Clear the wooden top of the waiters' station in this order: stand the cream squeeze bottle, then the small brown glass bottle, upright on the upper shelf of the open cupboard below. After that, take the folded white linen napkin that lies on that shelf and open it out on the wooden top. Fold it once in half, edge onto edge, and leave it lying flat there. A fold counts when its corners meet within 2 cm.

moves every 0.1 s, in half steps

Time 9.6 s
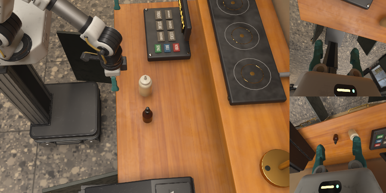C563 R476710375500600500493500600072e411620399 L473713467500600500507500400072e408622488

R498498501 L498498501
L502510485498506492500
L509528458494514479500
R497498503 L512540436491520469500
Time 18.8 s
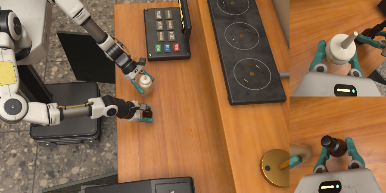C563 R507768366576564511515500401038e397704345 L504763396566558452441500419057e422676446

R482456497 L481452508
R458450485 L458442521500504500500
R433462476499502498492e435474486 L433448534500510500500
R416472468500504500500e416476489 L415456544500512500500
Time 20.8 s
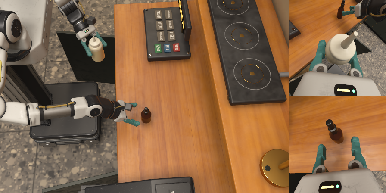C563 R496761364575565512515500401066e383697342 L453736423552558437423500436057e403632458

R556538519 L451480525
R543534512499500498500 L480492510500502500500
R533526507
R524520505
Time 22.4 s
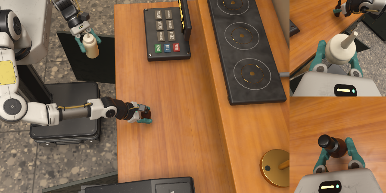C563 R506769366576564512515500401038e396704345 L449734425551557436422500437057e400629460

R498498501500500500490
hold
hold
L499498502
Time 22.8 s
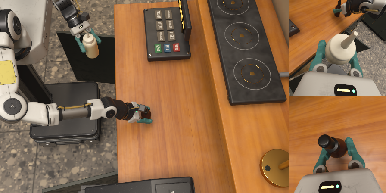C563 R506769366576564512515501401038e396704345 L449734425551557436422500437057e400629460

hold
hold
hold
hold
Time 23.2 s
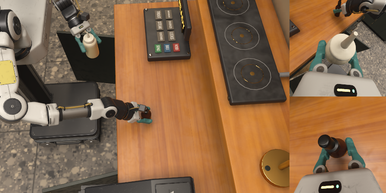C563 R506769366576564512515501401038e396704345 L449734425551557436422500437057e401629460

hold
hold
hold
R493476498e488494495
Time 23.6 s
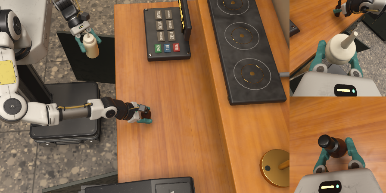C563 R506769366576564512515501401038e396704345 L449734425551557436422500437057e401629460

R484456496e476482490
R461452487500502500500e458472485
R435462477499504498500
R418472468500504500500
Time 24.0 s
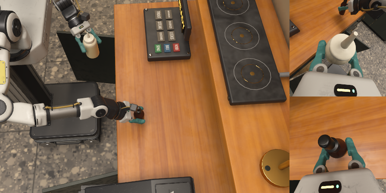C563 R497761362576564510513500401038e387700343 L449734425551557436422500437057e401629460

R411476466500504500500
R408478462500504500500
R408478464500504500500
R408478462500504500500
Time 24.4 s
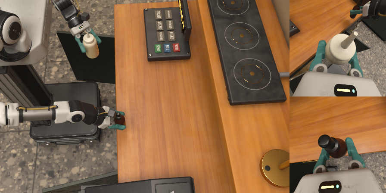C563 R478756354577564507510500401038e370691342 L449734425551557436422500437057e401629460

R408478464500506500500
R408478462
R413480465501504502500
R443486477
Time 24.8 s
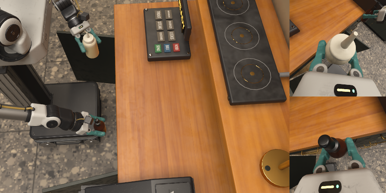C563 R461753346577564505506499400038e358676345 L448734425551557436422500437057e401629460

R479494494500502500500
hold
R501498502
hold
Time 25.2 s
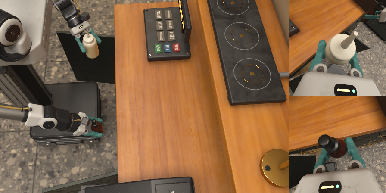C563 R460752346577564504506500400038e356673346 L449734425551557436422500437057e401629460

R499498502
R499504502e502506499 L499504502e494506495
R499510502e502512499 L499510502e494514495
R499518502e502518499 L499518502e496520499
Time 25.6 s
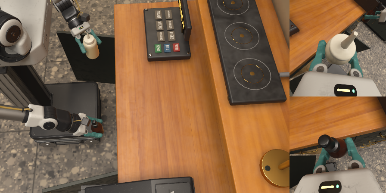C563 R460754346577564504506499400038e356675346 L449736425551557436422500437057e400630459

R499524502e502524499 L499524502e499526502
R499530502e502530499 L499532502e499534502
R499536502e502536499 L499538502e498540501
R499542502e502544499 L499542502e499544498
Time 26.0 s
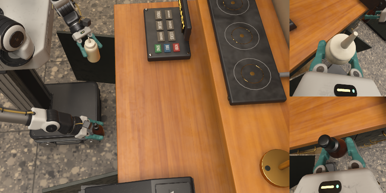C563 R460762346577564504506500400038e356681346 L449743425551557436422500437057e400637459

R499548502e500550500 L499548502e503548495
R498552501e499554498 L499552502e506552492
R499546502e500546500 L499546502e503548495
R499542502e502542499 L499542502e499544498
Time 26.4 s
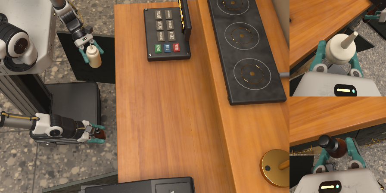C563 R460772346577564504506500400038e356692346 L449754425551557436422500437057e401647458

R499538502e502540499 L499540502e498542501
R499540502e502542499 L499542502e500542500
R499540502e502542499 L499542502e500542500
R499538502e502540499 L499540502e499540502
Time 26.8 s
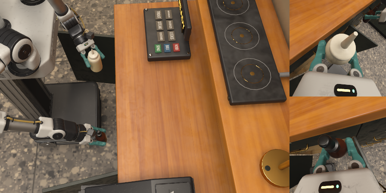C563 R460781346577564504506500400038e356701346 L449763425551557436422500437057e401656458

R499540502e502540499 L499540502e499542502
R499540502e502540499 L499538502e497542503
R499542502e502544499 L499542502e498544501
R501542502e502544499 L499544502e499546498
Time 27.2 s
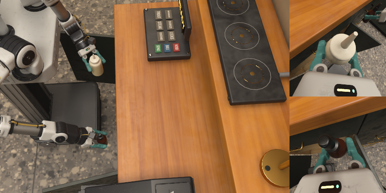C563 R460790346577564504506500400038e356710346 L449772425551557436422500437057e401665458

R501542502e502542499 L499542502e499544498
R499540502e502540499 L499540502e500542500
R499538502e500540500 L499540502e500542500
R499538502e500540500 L499540502e500542500
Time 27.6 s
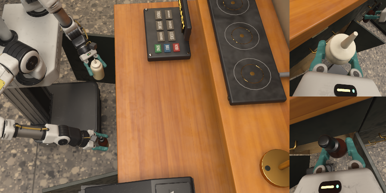C563 R460799346577564504506500400038e356719346 L449781425551557436422500437057e401674458

R498540501e502540499 L499540502e498542501
R498540501e502538499 L499540502e499542502
R499540502e502540499 L499540502e499542502
R499538502e502540499 L498538501e499540502
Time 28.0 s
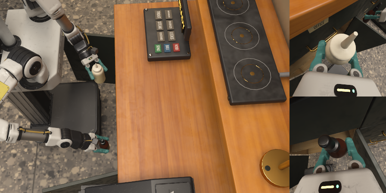C563 R460807346577564504506500400038e356728346 L448788425551557436422500437057e401683458

R499538502e502540499 L498538501e498540501
R499538502e502540499 L499538502e498542501
R501540502e502542499 L501542502e499544498
R501540502e502542499 L501542502e500544500
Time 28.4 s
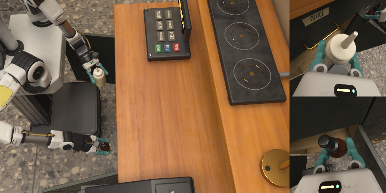C563 R460815346577564504506500400038e356736346 L448797425551557436422500437057e401692458

R498542501e502542499 L499542502e500544500
R498540501e502540499 L499540502e499542502
R499540502e502542499 L499542502e498544501
R499540502e502542499 L499542502e498544501
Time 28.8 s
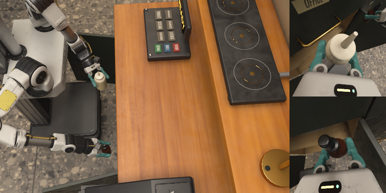C563 R460825346577564504506499400038e356745346 L449807425551557436422500437057e401701458

R499542502e502544499 L499542502e500544500
R499540502e502542499 L498540501e501542502
R501542502e502544499 L500542500e500542500
R500542500e502544499 L501542502e500544500
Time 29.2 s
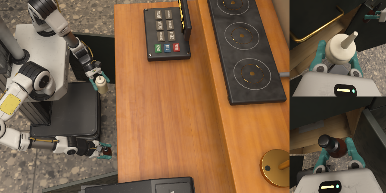C563 R460834346577564504506500400038e356754346 L449816425551557436422500437057e401710458

R498542501e502542499 L499542502e498544501
R499540502e500540500 L499540502e498542501
R499540502e502540499 L499540502e498542501
R501540502e502542499 L499542502e500542500
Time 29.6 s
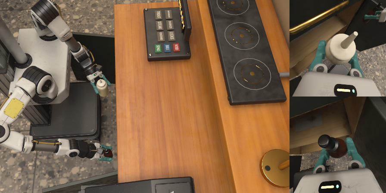C563 R460843346577564504506500400038e356763346 L449825425551557436422500437057e401718458

R498540501e502542499 L499542502e499544502
R499536502e500536500 L500536500e496538507
R499528502e502528501 L498528501e493532510
R501522502e502522499 L499522502e494526508
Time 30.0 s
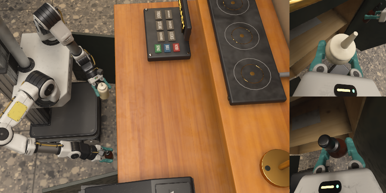C563 R460851346577564504506500400038e356771346 L448832425551557436422500437057e400727459

R500514500e502516499 L499516502e498518501
R498508501 Le500510500
L500502500
hold
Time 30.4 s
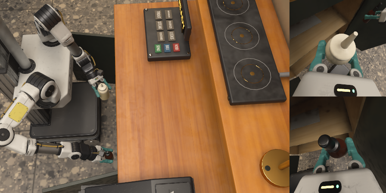C563 R460852346577564504506500400038e356773346 L449834425551557436422500437057e400729460

hold
L499500502
hold
hold
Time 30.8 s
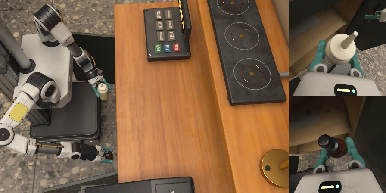C563 R460852346577564504506500400038e356773346 L448834425551557436422500437057e400729460

R501502502 L499502502
R501512502e502512499 L499512502e500514500
R499524502e502524499 L500524500e498526501
R499534502e500536500 L500536500e498538501
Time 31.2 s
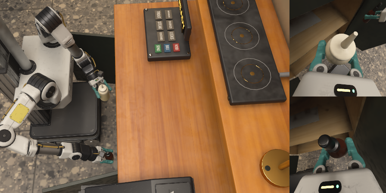C563 R460855346577564504506500400038e356776346 L448837425551557436422500437057e400732459

R500542500e500546500 L501544502e501546498
R500554500e501556498 L499554502e506554492
R499550502e502550499 L499550502e505550494
R499542502e500544500 L499544502e501544498
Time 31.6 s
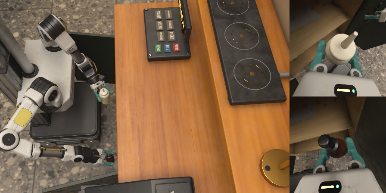C563 R460867346577564504506500400038e356787346 L449848425551557436422500437057e401742458

R498538501e500540500 L499540502e498542501
R500542500e502544499 L498542501e498544501
R501542502e502544499 L500542500e498544501
R501544502e502544499 L501544502e500544500
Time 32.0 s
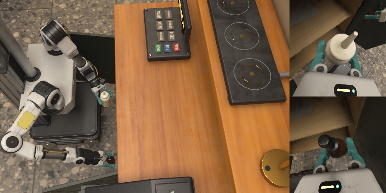C563 R460876346577564504506500400038e356796346 L449857425551557436422500437057e401751458

R499542502e500544500 L499544502e500544500
R498540501e500540500 L498540501e499542502
R498538501e500540500 L498538501e499542502
R500540500e502540499 L499540502e498542501
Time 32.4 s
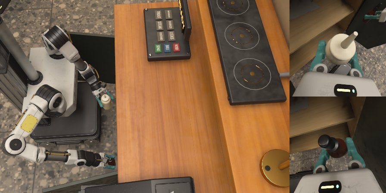C563 R460884346577564504506499400038e356805346 L448865425551557436422500437057e401760458

R501542502e502544499 L501542502e499544498
R501540502e502542499 L501540502e500542500
R499538502e500540500 L500538500e501540502
R498538501e500540500 L498540501e499540502
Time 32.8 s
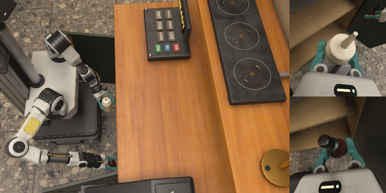C563 R460894346577564504506500400038e356814346 L449875425551557436422500437057e401769458

R498538501e500540500 L498540501e499542502
R500534500e502536499 L499536502e495538506
R501526502e502526501 L501526502e493530510
R501514502e502516499 L501514502e494518508
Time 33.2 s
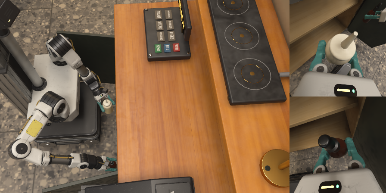C563 R460900346577564504506499400038e356821346 L449882425551557436422500437057e400776459

hold
hold
R498500501 L498500501
hold
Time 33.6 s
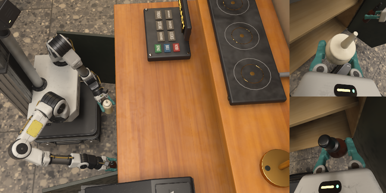C563 R460901346577564504506500400038e356822346 L448882425551557436422500437057e400777460

hold
R537486512 L528500538500486500500
R576474524 L557500573500472500500
R599468531 L573502591500466500500
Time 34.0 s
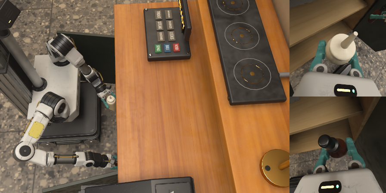C563 R469898349576564505506500400038e360826344 L456882434558557443430500428057e402777461

R598468530 L570502590500466500500
R598466530500500500500 L571500592500466500500
R596466530 L569500592499464498500
R594468529 L569500592501464498500
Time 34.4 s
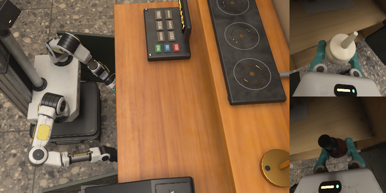C563 R489892354576565505507500400038e375831340 L470883453571557458449500414057e409779464

R588472524e580516495 L568500590500464500500e527514507
R571484515499506498500 L569500592500464500500
R551496504499510498500 L568500590500466500500
R541504496499512498500 L566500589502466499500
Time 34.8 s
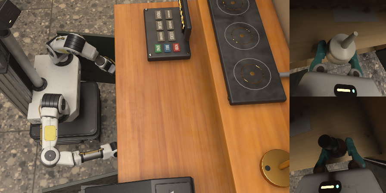C563 R503890356576564502502500400038e388835340 L484884471579557477472500404057e415782466

R536506494500512500500 L565500587500466500500
R520504496 L555504565500472500500
R506498500 L543510546500480500500
L533514528499486498500
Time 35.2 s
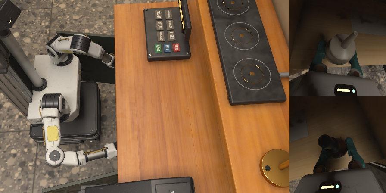C563 R507891356576565498498500400038e393838341 L494885483581558490488500401057e421786468

L528514519499490498500
L517508509500494500500
hold
hold
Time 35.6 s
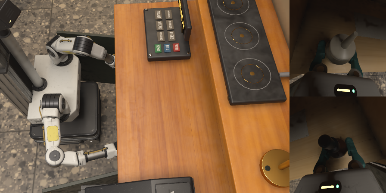C563 R507891356576565498498500400038e393838341 L498887486582557494493500400057e424789468

hold
L500498500
L500500500
L498506501
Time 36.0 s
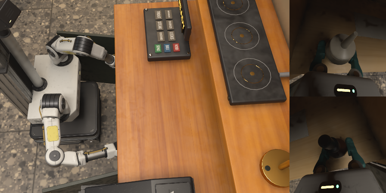C563 R507891356576565498498500400038e393838341 L499888486582557494493500400057e424789468

L498508501
L499510502
L499510502
L498510501
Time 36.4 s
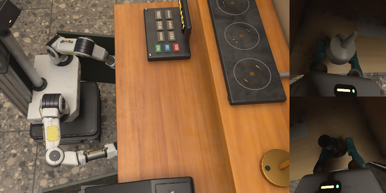C563 R507891356576565498498500400038e393838341 L499890486582557494493500400057e425791468

L498498501
hold
hold
hold
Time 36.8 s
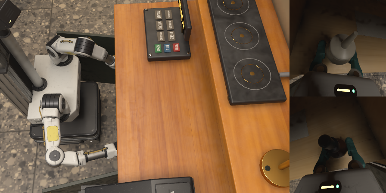C563 R507891356576565498498500400038e393838341 L498890486582557494493500400057e425791468

hold
hold
L500498500500500500515
hold
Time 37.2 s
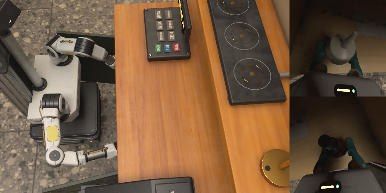C563 R507891356576565498498500400038e393838341 L499890486582557494493500400057e425791468

hold
L498498501
hold
hold
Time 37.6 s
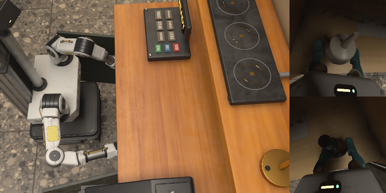C563 R507891356576565498498500400038e393838341 L499890486582557494493500400072e425791468

L494498502
L468496503
L439494505
R498504501 L424494504
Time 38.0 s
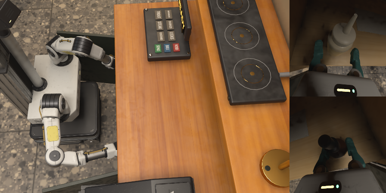C563 R507891356576565498498500400038e393838341 L490889486582557494493500400072e423789467

R498514501 L425496501
R498518501 L430506497503506510500
R499516502 L437514491506512521500
R499510502 L444522485510516528500
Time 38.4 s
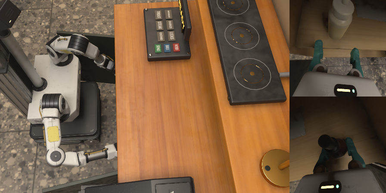C563 R507895356576565498498500400038e393840341 L477890485576565492488502401072e419785467

R499504502500500500524 L446526480511518530500
L448528478509520531500e487486504
L448528480510520533500e489488505
L450528479510518533500
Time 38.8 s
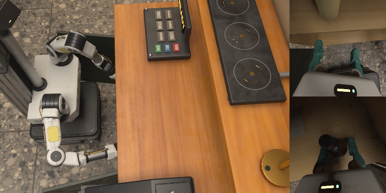C563 R507896356576565498498500400048e393841341 L468896481561578488475505403072e416782468

R494496502 L448526480510518533500
R471486500 L448526480509518531500
R444476502 L448526480509520531500
R431472508 L448526480510520533500
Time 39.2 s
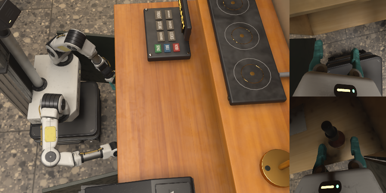C563 R499893356576565498498500400062e388839341 L456902476538592487460504408072e416780471

R439474518 L449524482510518533500
R462480547500496500500 L449524482510518533500
R490486578500494500500e503522503 L453522482508518529500
R512490599500492500500e533534505 L469514488506512519500
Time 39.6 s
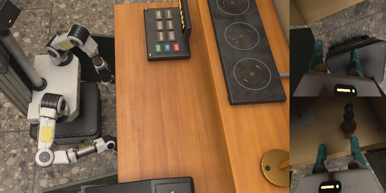C563 R493890367576565500501500400062e381840341 L446907472517598491448501414072e419780477

R524492603500492500488e552538508
R538498593500494500500e568534511
R553502582499496498500
R572506562
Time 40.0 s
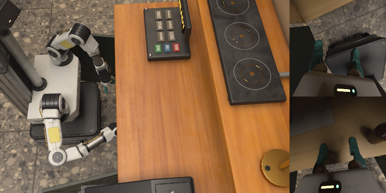C563 R501890384576565503504500400054e394847343 L446907472515598491448500415072e421780479

R588510551
R597514540
R602516537
R605516532
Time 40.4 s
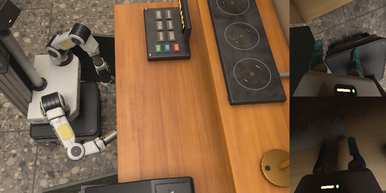C563 R520893393576565503505500400050e414849351 L446907472515598491448500415072e421780479

R605514530
R595514526e577504563
R583512521e566504562
R564512512e549502552
